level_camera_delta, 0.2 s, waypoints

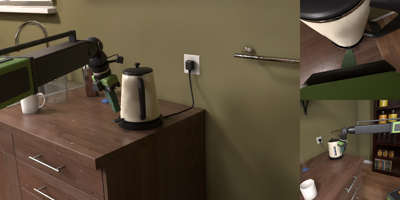R -148 459 1426, 25 95 19, 61 0 -79, 0. Camera 1456, -1 29 96, 100 5 0

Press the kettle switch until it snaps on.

R500500500500500500501
